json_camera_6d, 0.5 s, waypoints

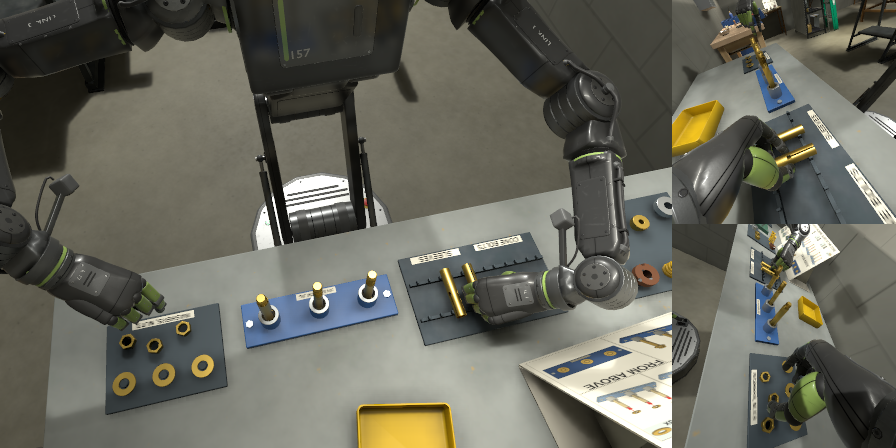R -310 122 683, -1 47 88, 96 26 -13, 34, tips 15 13 124, 15 80 126, 6 43 74, -10 40 66, -21 39 60. L 258 118 793, -8 15 99, 98 -19 11, 5, tips 15 -33 124, 16 -62 125, 7 -44 69, -10 -40 61, -21 -40 55. Base. Camera 786, 1 -47 -88
{"right": {"position": [-0.310, 0.122, 0.683], "rotation": [0.291, -0.845, 0.449, 0.957, 0.262, -0.128], "gripper": 0.034, "thumb": [0.015, 0.013, 0.124], "index": [0.015, 0.080, 0.126], "middle": [0.006, 0.043, 0.074], "ring": [-0.010, 0.040, 0.066], "little": [-0.021, 0.039, 0.060]}, "left": {"position": [0.258, 0.118, 0.793], "rotation": [-0.205, -0.970, 0.129, 0.975, -0.191, 0.110], "gripper": 0.005, "thumb": [0.015, -0.033, 0.124], "index": [0.016, -0.062, 0.125], "middle": [0.007, -0.044, 0.069], "ring": [-0.010, -0.040, 0.061], "little": [-0.021, -0.040, 0.055]}, "base": [0.000, 0.000, 0.000]}

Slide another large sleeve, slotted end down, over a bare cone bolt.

{"right": {"position": [-0.311, 0.122, 0.683], "rotation": [0.291, -0.844, 0.450, 0.957, 0.262, -0.128], "gripper": 0.034, "thumb": [0.015, 0.013, 0.124], "index": [0.015, 0.081, 0.125], "middle": [0.006, 0.043, 0.074], "ring": [-0.010, 0.040, 0.066], "little": [-0.021, 0.039, 0.060]}, "left": {"position": [0.259, 0.112, 0.781], "rotation": [-0.205, -0.969, 0.138, 0.975, -0.191, 0.110], "gripper": 0.000, "thumb": [0.016, -0.044, 0.121], "index": [0.017, -0.051, 0.121], "middle": [0.007, -0.044, 0.064], "ring": [-0.010, -0.041, 0.057], "little": [-0.021, -0.039, 0.052]}, "base": [0.000, 0.000, 0.000]}
